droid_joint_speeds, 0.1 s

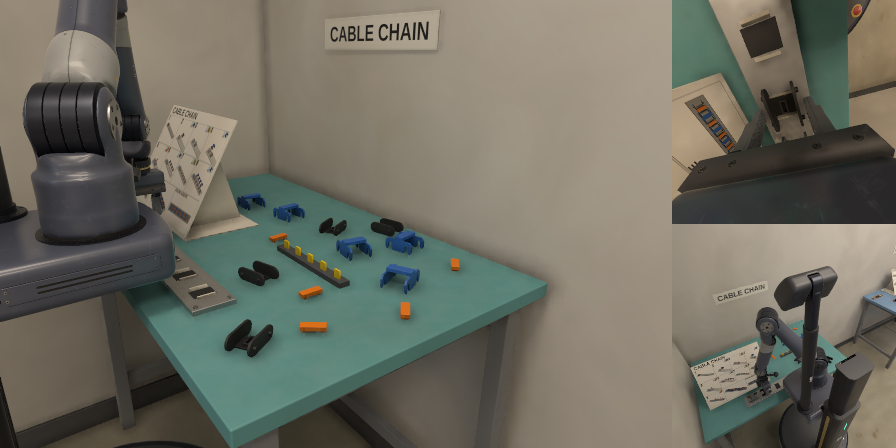R joints -62 45 117 0 18 152, 207 277 38, 0 0 -100, -100 1 0, 57. Torso joints 538. Base. Camera -74 -835 414, 57 75 -33, 80 -60 1

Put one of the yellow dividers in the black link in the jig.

[0.02, -0.31, 0.04, -0.01, 0.28, -0.06, 0.48, 0.000, 0.000, 0.000, 0.00]
